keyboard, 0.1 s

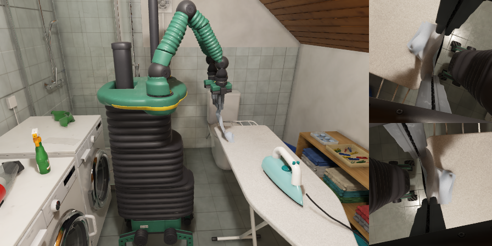R 212 438 1309, 6 99 15, 97 -9 21, 2. L 193 440 1407, 11 99 -12, -97 9 -21, 2. Base. Camera 1524, 0 38 92, 100 0 0

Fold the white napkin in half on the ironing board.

R> a4 f10 s2 e2 j1 x2 L> a1 f10 s1 e2 j1 x2
